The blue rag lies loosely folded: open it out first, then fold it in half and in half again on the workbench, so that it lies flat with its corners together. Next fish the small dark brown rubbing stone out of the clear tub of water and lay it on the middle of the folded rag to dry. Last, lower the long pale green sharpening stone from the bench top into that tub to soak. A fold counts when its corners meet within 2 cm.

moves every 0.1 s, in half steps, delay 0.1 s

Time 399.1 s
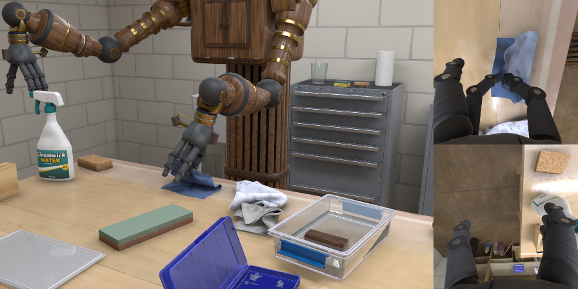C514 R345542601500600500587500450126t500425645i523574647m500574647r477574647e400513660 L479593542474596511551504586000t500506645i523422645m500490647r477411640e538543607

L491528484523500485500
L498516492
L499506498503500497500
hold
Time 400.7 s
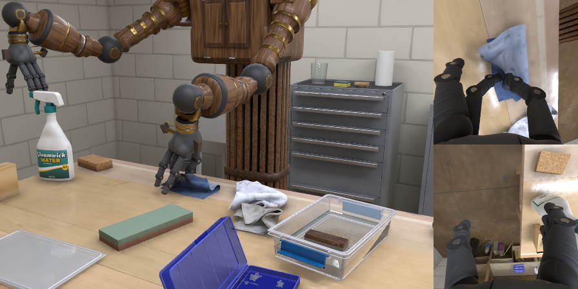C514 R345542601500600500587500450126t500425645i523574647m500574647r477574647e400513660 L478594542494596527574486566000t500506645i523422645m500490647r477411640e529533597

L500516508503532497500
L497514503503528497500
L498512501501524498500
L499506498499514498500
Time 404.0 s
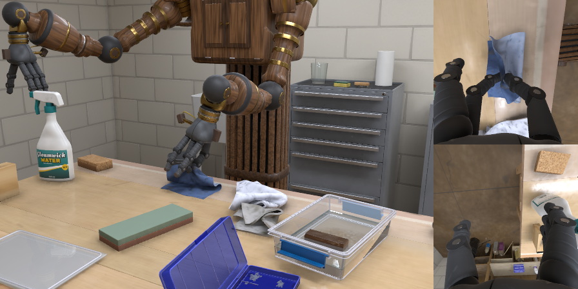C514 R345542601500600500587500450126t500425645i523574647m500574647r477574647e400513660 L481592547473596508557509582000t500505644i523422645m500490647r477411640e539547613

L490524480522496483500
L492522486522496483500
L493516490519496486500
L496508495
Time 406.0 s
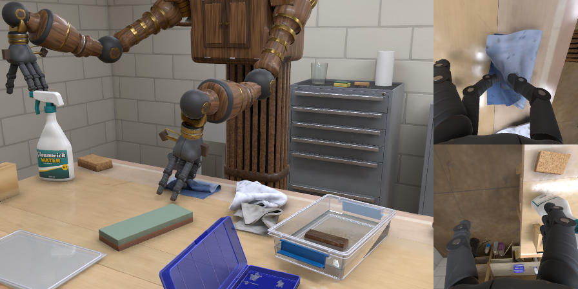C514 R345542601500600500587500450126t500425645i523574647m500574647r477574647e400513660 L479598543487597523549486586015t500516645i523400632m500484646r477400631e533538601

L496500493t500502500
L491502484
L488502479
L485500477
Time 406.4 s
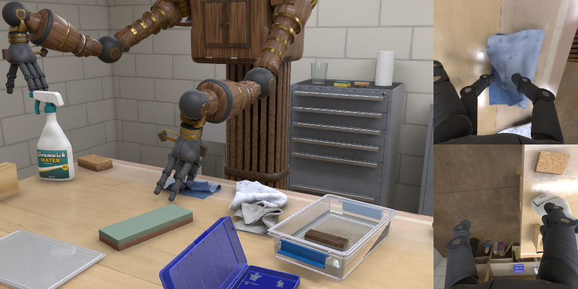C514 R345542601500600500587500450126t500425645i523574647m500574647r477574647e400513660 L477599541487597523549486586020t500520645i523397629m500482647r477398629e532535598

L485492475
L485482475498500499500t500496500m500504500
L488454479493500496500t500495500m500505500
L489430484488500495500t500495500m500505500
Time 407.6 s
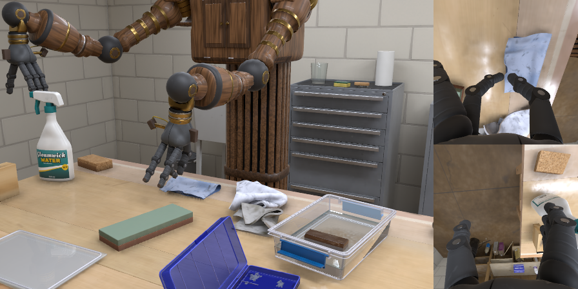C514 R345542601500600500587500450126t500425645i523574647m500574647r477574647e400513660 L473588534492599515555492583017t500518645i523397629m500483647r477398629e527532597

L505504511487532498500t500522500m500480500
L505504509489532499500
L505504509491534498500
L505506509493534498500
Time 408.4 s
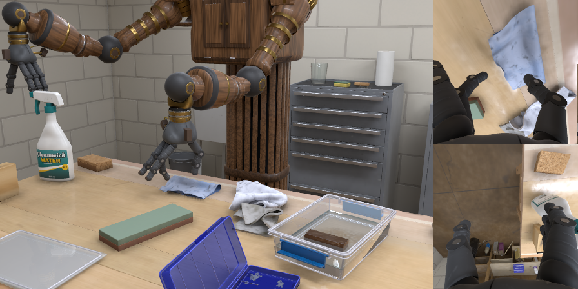C514 R345542601500600500587500450126t500425645i523574647m500574647r477574647e400513660 L475590538498600503588500547065t500543645i523397629m500460647r477398629e526537606

L507506509498534499500
L505504509500534500500
L504504507502532499500
L505504509502532501500
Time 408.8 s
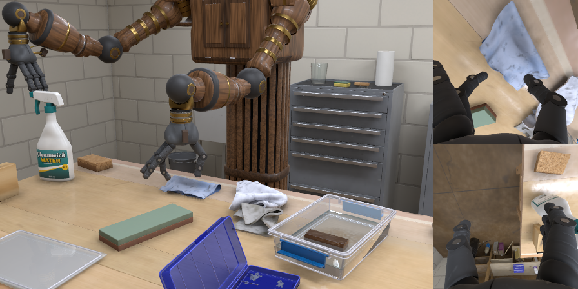C514 R345542601500600500587500450126t500425645i523574647m500574647r477574647e400513660 L476591540499600503597500524065t500543645i523397629m500460647r477398629e526538608

L505504509502532501500
L507504509502532501500
L507504509502534501500
L505506509502534501500
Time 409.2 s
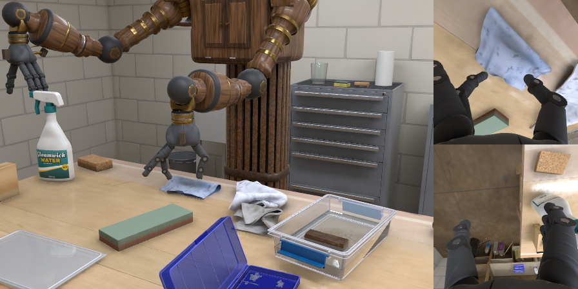C514 R345542601500600500587500450126t500425645i523574647m500574647r477574647e400513660 L477592541499600505600501502065t500543645i523397629m500460647r477398629e527539609

L504504507502532499500
L504504507504532499500
L504504507504532501500
L506504507504532501500
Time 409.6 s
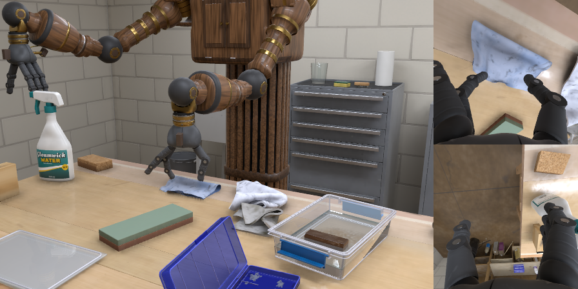C514 R345542601500600500587500450126t500425645i523574647m500574647r477574647e400513660 L478594543501600508597501474065t500543645i523397629m500460647r477398629e527539609

L507504509504532499500
L505504509504532499500
L505508509506530498500
L502518506503520497500
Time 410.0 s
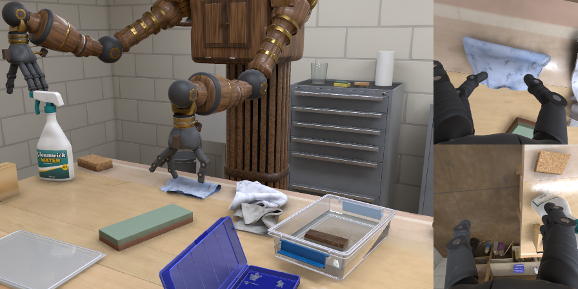C514 R345542601500600500587500450126t500425645i523574647m500574647r477574647e400513660 L479595545503599510589502454065t500543645i523397629m500460647r477398629e527539609

L500530500
L500532500498500501500
L502524499496500501500
L501512502
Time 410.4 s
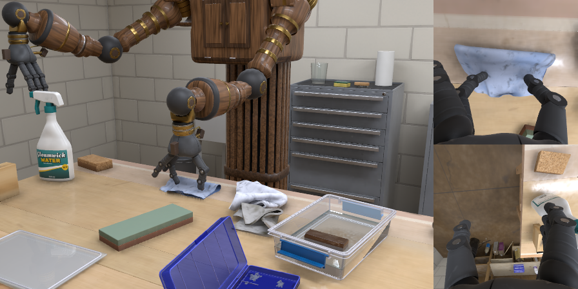C514 R345542601500600500587500450126t500425645i523574647m500574647r477574647e400513660 L479601545505599510585502447065t500543645i523397629m500460647r477398629e527539609

L501506504500498500500
L504506505502486499500
L508506508502472499500m500499500
L509506510502466501500
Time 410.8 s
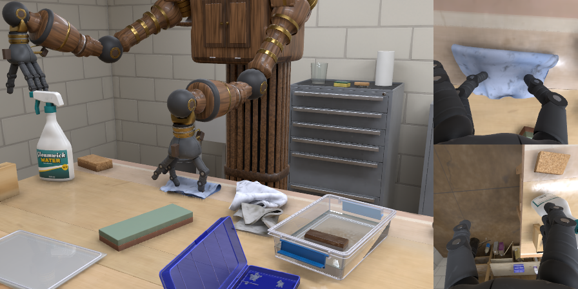C514 R345542601500600500587500450126t500425645i523574647m500574647r477574647e400513660 L479601546505599510586501450066t500543645i523397629m500460647r477398629e527539609

L510506512502466501500
L510506512502466499500
L510506512502466499500m500499500
L510506512502466501500
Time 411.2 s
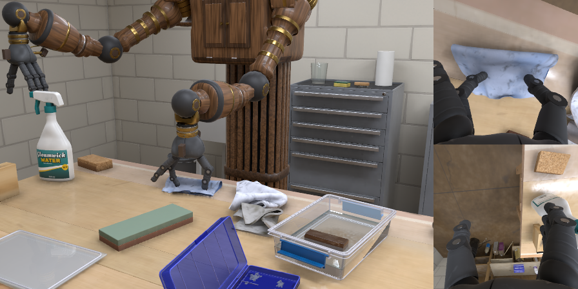C514 R345542601500600500587500450126t500425645i523574647m500574647r477574647e400513660 L481601547502599511596501472066t500543645i523397629m500459647r477398629e529541611

L512506511502466501500
L512506513504466501500
L510506514504466501500
L510506512502466501500
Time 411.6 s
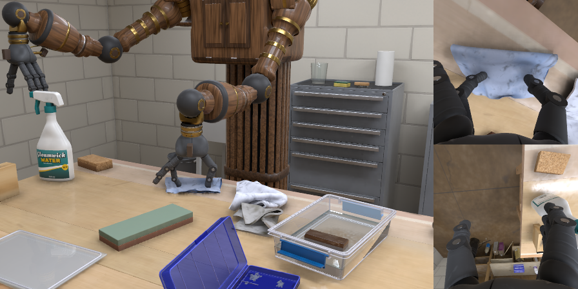C514 R345542601500600500587500450126t500425645i523574647m500574647r477574647e400513660 L483601549499599512600501497066t500543645i523397629m500459646r477398629e531543613

L510506512502466501500
L510506514502466501500
L510506514502466501500
L510506512502466501500
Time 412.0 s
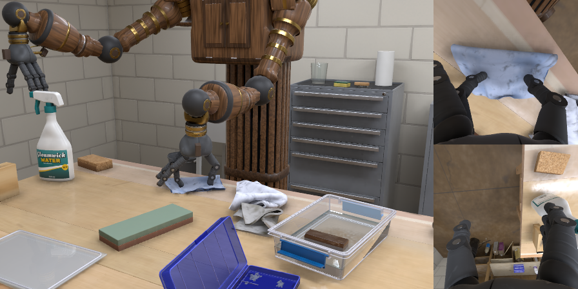C514 R345542601500600500587500450126t500425645i523574647m500574647r477574647e400513660 L484601552496599513597501524066t500542645i523397629m500459646r477398629e534546616

L510506512502466501500m500501500
L510506514503466503500
L510506514503466503500
L510506514502466501500
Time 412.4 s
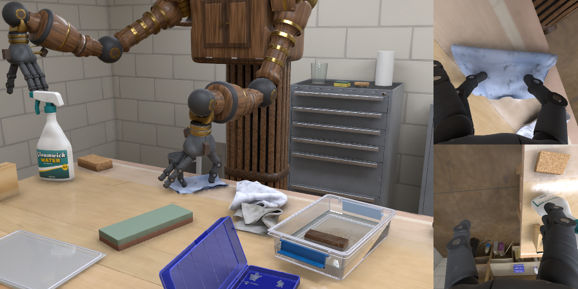C514 R345542601500600500587500450126t500425645i523574647m500574647r477574647e400513660 L486601553492599513589501545066t500542645i523397629m500459646r477398629e537547618

L510506514502466501500
L510506512501466502500
L510506512501466502500
L508506514501466504500
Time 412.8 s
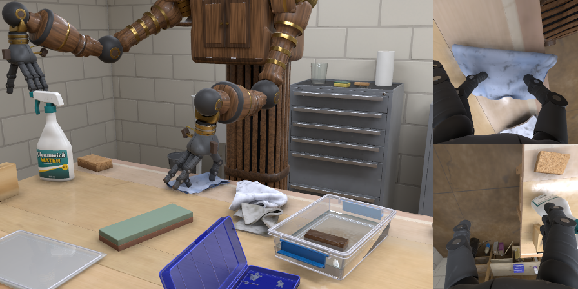C514 R345542601500600500587500450126t500425645i523574647m500574647r477574647e400513660 L488601556488599511574501568065t500542645i523397629m500459646r477398629e540550622

L508506514501466504500
L510506514501466504500t500502500
L510506512501468504500
L505506509501480502500
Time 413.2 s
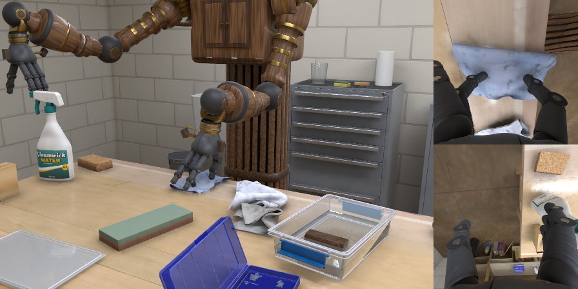C514 R345542601500600500587500450126t500425645i523574647m500574647r477574647e400513660 L489601558484598509557501582065t500542645i523397629m500459646r477398629e542552626

L502506506
hold
Lt500503501
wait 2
L504506507501498502500
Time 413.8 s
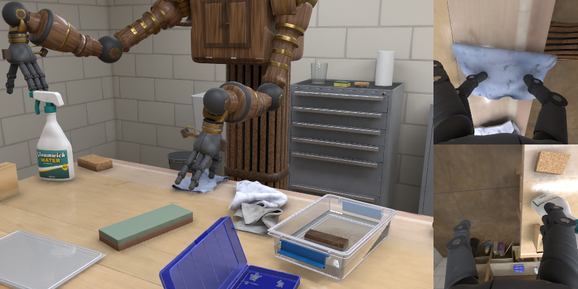C514 R345542601500600500587500450126t500425645i523574647m500574647r477574647e400513660 L490601558483598508550501587065t500542645i523397629m500459646r477398629e543552627

L505506511
L505506509501500502500
hold
hold
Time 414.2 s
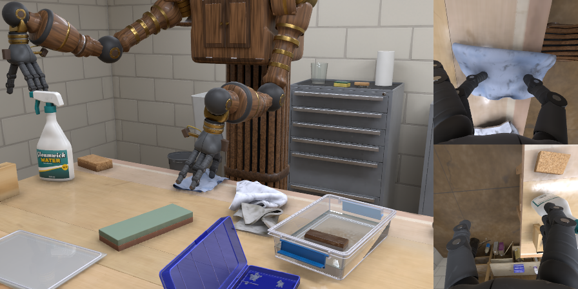C514 R345542601500600500587500450126t500425645i523574647m500574647r477574647e400513660 L490601560482598509550501587065t500542645i523397629m500459646r477398629e544552627

L502504501t500504500
L502492501
L503478503499500504500
L501466502496498509500t500501500
L504466505493498512500t500496500m500504500
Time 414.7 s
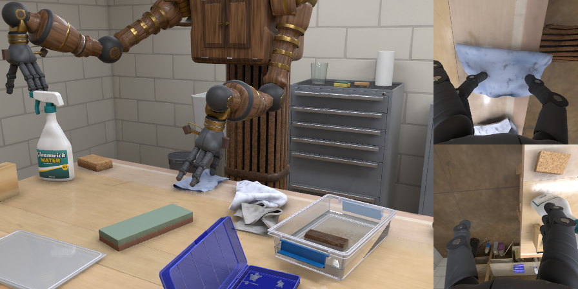C514 R345542601500600500587500450126t500425645i523574647m500574647r477574647e400513660 L491598560480598509550502587068t500545645i523397629m500459646r477398629e545553628

L511482518486500516500t500490500m500505500
L519498532478502519500t500494500m500505500
L524504539474502520500t500495500m500505500
L524504539474502520500t500499500m500502500
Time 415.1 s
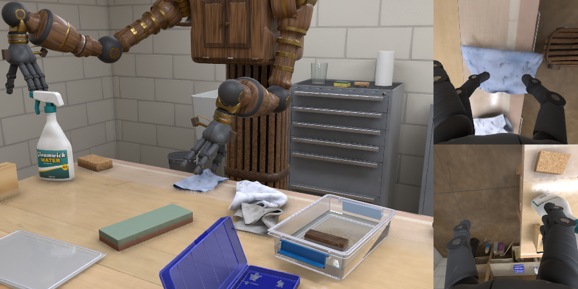C514 R345542601500600500587500450126t500425645i523574647m500574647r477574647e400513660 L494595565467594494548522585056t500538645i523397629m500464647r477398629e553556643

L524506539474502520500t500495499i500502501m500507499r500502502
L524508539474502520500t500497500i500501500m500502500r500500501
L524508539474502520500t500497500i500501500m500504500
L522510535476502517500t500499500i500498499m500499500
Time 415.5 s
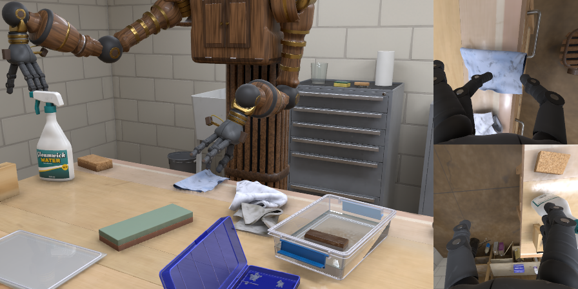C514 R345542601500600500587500450126t500425645i523574647m500574647r477574647e400513660 L498597573453585478545545577049t500535645i523399630m500468646r477398629e564555662

L515526523485500513500
L505542509493500506500m500498500
L500532500
L499512498
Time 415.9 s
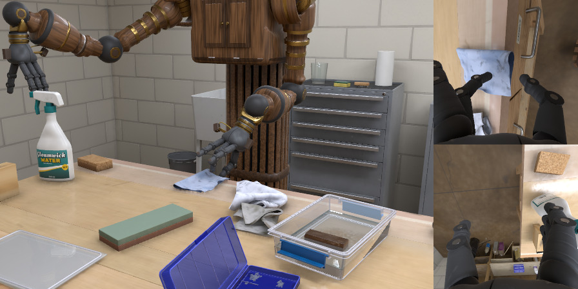C514 R345542601500600500587500450126t500425645i523574647m500574647r477574647e400513660 L500602576448581472542553574049t500535645i523397629m500468646r477398629e570554668

hold
hold
hold
hold
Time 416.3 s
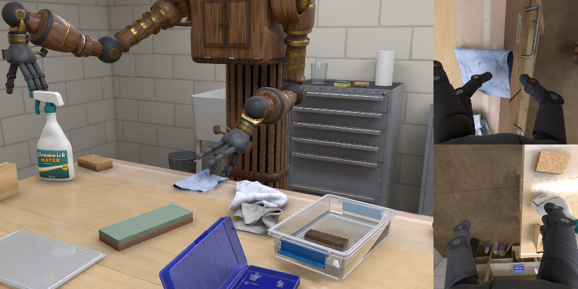C514 R345542601500600500587500450126t500425645i523574647m500574647r477574647e400513660 L500603576448581472542553574050t500535645i523397629m500467646r477398629e570554668

L493508490
L488514479
L487512475
L488506479
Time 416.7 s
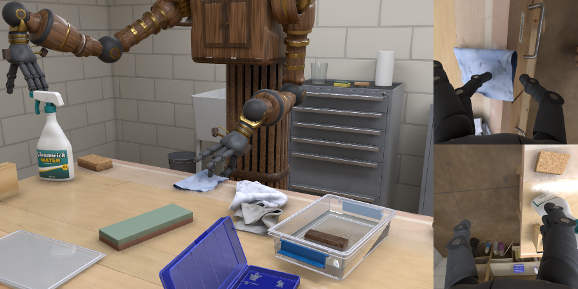C514 R345542601500600500587500450126t500425645i523574647m500574647r477574647e400513660 L498605573448581472542553574050t500535645i523397629m500467646r477398629e569555666

L491502482
L495500489t500497500m500503500
Li500501501m500505500r500501501
L501496502i500501500m500503500r500500499
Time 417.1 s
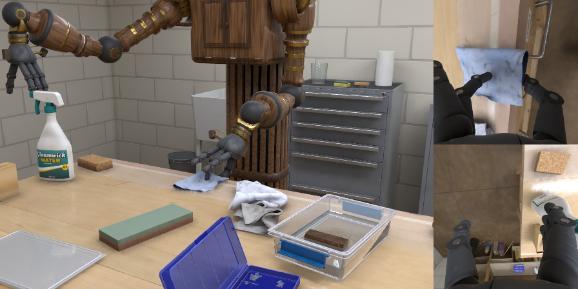C514 R345542601500600500587500450126t500425645i523574647m500574647r477574647e400513660 L496605569448581472542553574048t500534645i523397629m500468646r477398629e567556661

L502496506t500499500i500500499m500501500
L504496505t500496499i500501501m500505499r500501501
L504494505t500497500i500499499m500503500r500499499
L504494505t500495500m500504500
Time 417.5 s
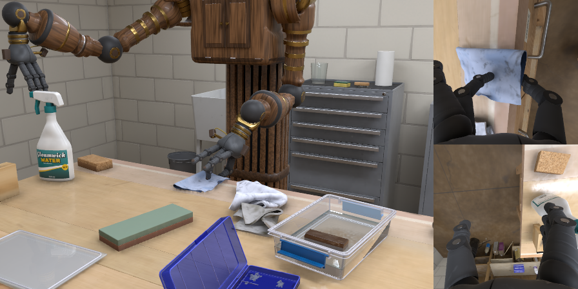C514 R345542601500600500587500450126t500425645i523574647m500574647r477574647e400513660 L497605570449581472542553574041t500531644i523398629m500473646r477398629e567555662

L504496505m500504501
L504496505t500492500i500499499
L504496505t500496500m500504500r500499500
L504496505t500493500m500505500
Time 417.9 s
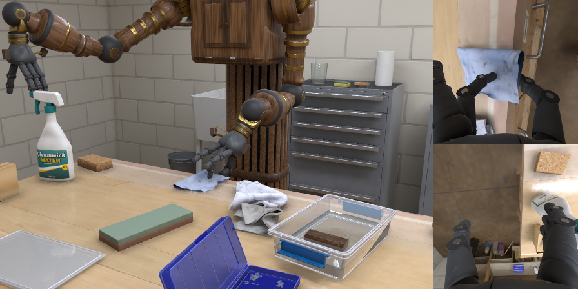C514 R345542601500600500587500450126t500425645i523574647m500574647r477574647e400513660 L498604572449581472542553574030t500524645i523398629m500477647r477397629e568555664

L502496506t500496500m500505500
L502496506t500496500m500505500
L504496505t500496500m500505500
L504498505t500496500m500505500
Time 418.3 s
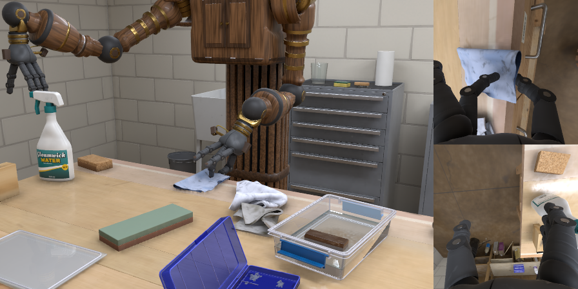C514 R345542601500600500587500450126t500425645i523574647m500574647r477574647e400513660 L498603573449581472542553574021t500520645i523398629m500482647r477397629e568555665

L504498507t500496500m500505500
L504496507t500496500m500505500
Lt500496500m500505500
Lt500496500m500505500
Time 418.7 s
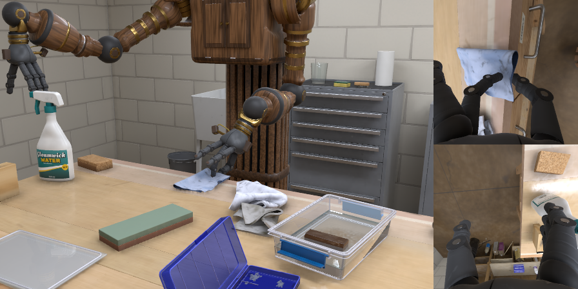C514 R345542601500600500587500450126t500425645i523574647m500574647r477574647e400513660 L499602574448581472542553574009t500515645i523398629m500489647r477397629e569555666

L501500502t500496501m500505500
L501498502t500496501m500505500
L499486498t500496500m500506500
L499472496t500494500m500506500
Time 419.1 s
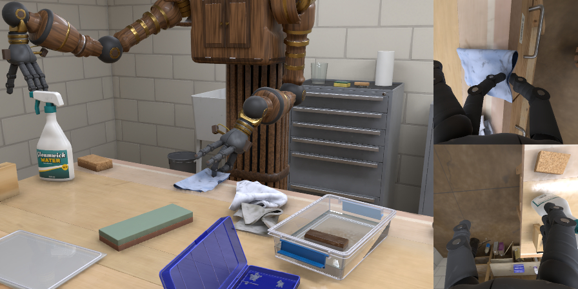C514 R345542601500600500587500450126t500425645i523574647m500574647r477574647e400513660 L499602574449581472542553574001t500512645i523398629m500493647r477397629e569555666

L495466491499500502500t500494499m500507499
L489466484497500503500t500493499
L488470479t500494497i500500501m500509496
L487474475t500491496i500502502m500514494r500503502
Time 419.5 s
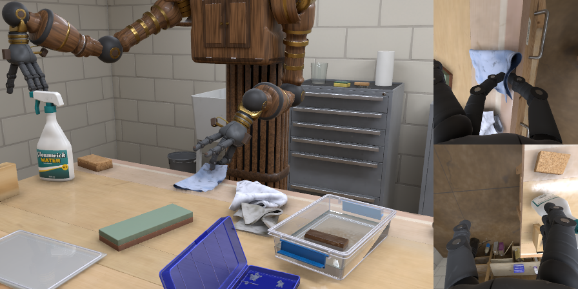C514 R345542601500600500587500450126t500425645i523574647m500574647r477574647e400513660 L497594571447580470542554573000t500511646i523397629m500494649r477397629e567555664

L491486484t500488494i500506505m500519490r500506505
Li500506505m500519491r500506505
Li500506505r500506505
Li500506505r500506505
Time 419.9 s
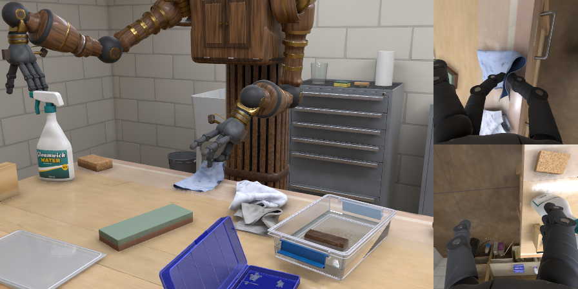C514 R345542601500600500587500450126t500425645i523574647m500574647r477574647e400513660 L496593568448580471542554573000t500511646i523402633m500494648r477403634e566556661

Li500507505r500507505
Li500507504r500507505
Li500507504
Li500507504r500504503
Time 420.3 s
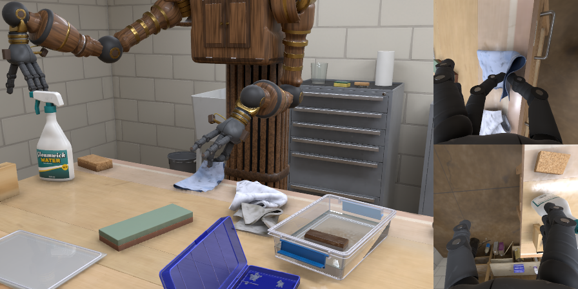C514 R345542601500600500587500450126t500425645i523574647m500574647r477574647e400513660 L496593568447580471542554573000t500511646i523412640m500494648r477411640e566556661

Li500507504r500502501
Li500507504r500501500
Li500506503r500499499
Li500505502
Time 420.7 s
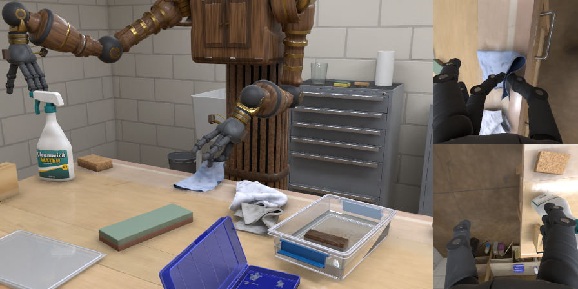C514 R345542601500600500587500450126t500425645i523574647m500574647r477574647e400513660 L496593569447580471542554573000t500511646i523419644m500494648r477416643e566556661

hold
hold
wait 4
L489486484508502492500
L478474467516504483500
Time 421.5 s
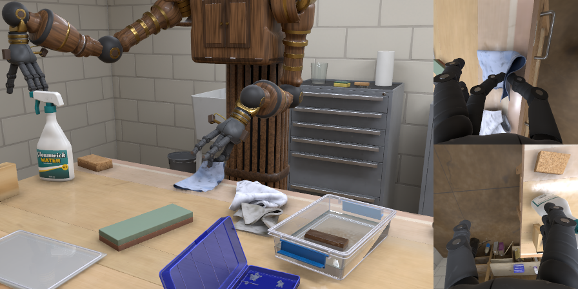C514 R345542601500600500587500450126t500425645i523574647m500574647r477574647e400513660 L496593568448581471542553573000t500511646i523423645m500494648r477416643e566556661

L471476456522502481500
L470490454526500482500
L470502452529500484500
L472512454530500481500
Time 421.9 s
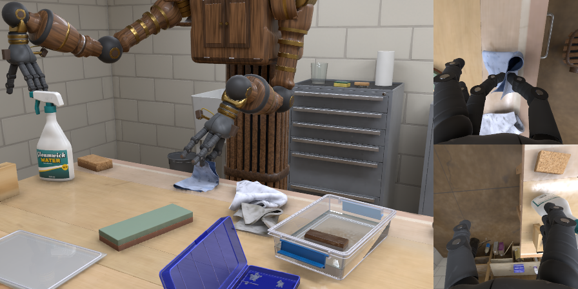C514 R345542601500600500587500450126t500425645i523574647m500574647r477574647e400513660 L490589559459590487549534580000t500511646i523423645m500494648r477416643e555556644

L474520460530498481500
L478524465529498484500
L481526470527498484500
L485524477525498485500
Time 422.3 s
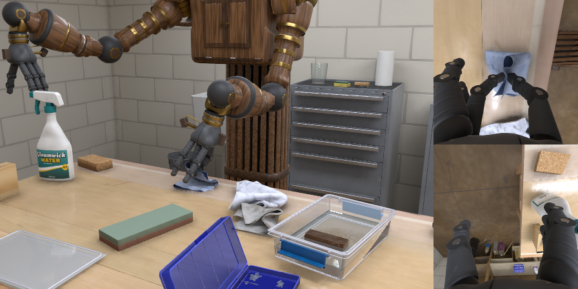C514 R345542601500600500587500450126t500425645i523574647m500574647r477574647e400513660 L484595550473596510551506586000t500511646i523423645m500494648r477416643e544550618

L492514488516498489500
hold
hold
hold
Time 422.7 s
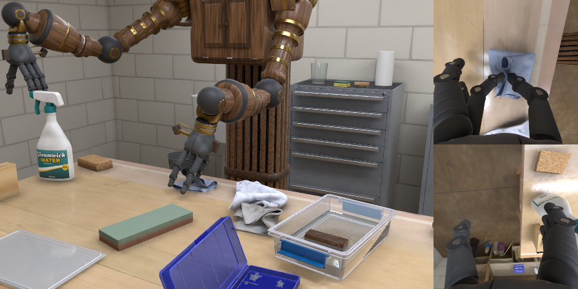C514 R345542601500600500587500450126t500425645i523574647m500574647r477574647e400513660 L483597549477596517551497586000t500511646i523423645m500494648r477416643e541547612

hold
hold
hold
hold
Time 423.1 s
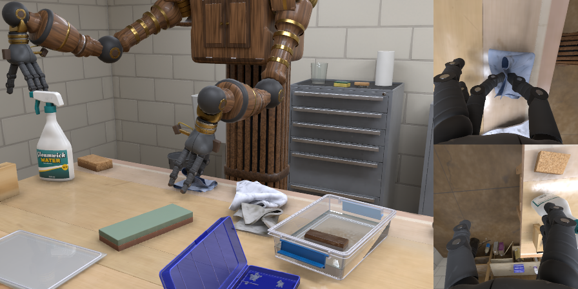C514 R345542601500600500587500450126t500425645i523574647m500574647r477574647e400513660 L483597549477596516550497586000t500511646i523423645m500494648r477416643e541547613

hold
hold
hold
hold
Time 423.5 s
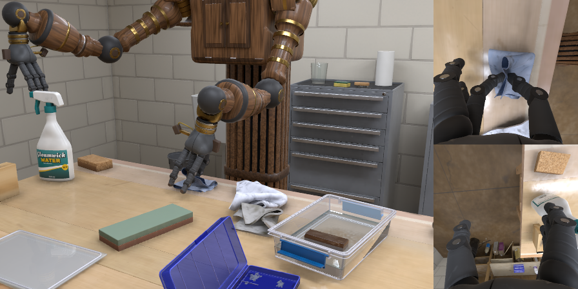C514 R345542601500600500587500450126t500425645i523574647m500574647r477574647e400513660 L483597549477596516551497586000t500511646i523423645m500494648r477416643e541547613

hold
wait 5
L496502495509502493500
L493504491517504487500t500488495i500499500m500518492
L496500493513502488500t500493496i500493497m500511494r500492495
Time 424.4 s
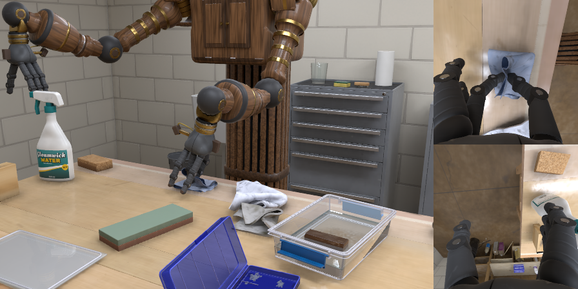C514 R345542601500600500587500450126t500425645i523574647m500574647r477574647e400513660 L483597548480596521551492586000t500511646i523423645m500494648r477416643e538544608

Lt500502498i500483491m500498497r500486490
L500498500t500507499i500482489m500489499r500488491
Lt500509499i500483488m500487499r500487489
Li500491493m500489500r500489491
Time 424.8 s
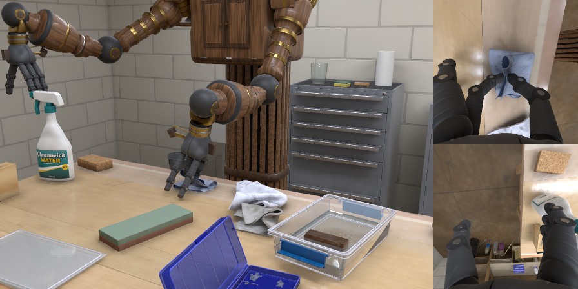C514 R345542601500600500587500450126t500425645i523574647m500574647r477574647e400513660 L483598548484596525551486585004t500513645i523408638m500492646r477407637e537543606

L500500500t500504500i500494494m500495500
L493502491i500497497
L489502484r500498498
L488500479
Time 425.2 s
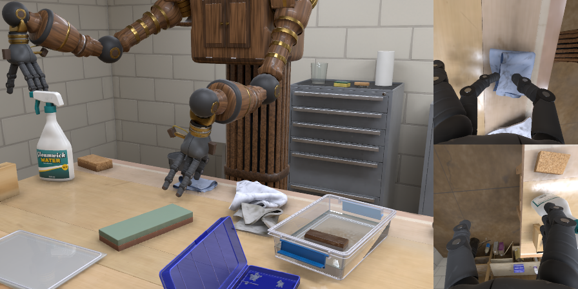C514 R345542601500600500587500450126t500425645i523574647m500574647r477574647e400513660 L482598547484596525551486585020t500520645i523398630m500482646r477398629e536542604

L488498479r500499499
L485494475499500498500
L485486475t500505500m500495500
L489462482495500497500t500513500m500487500
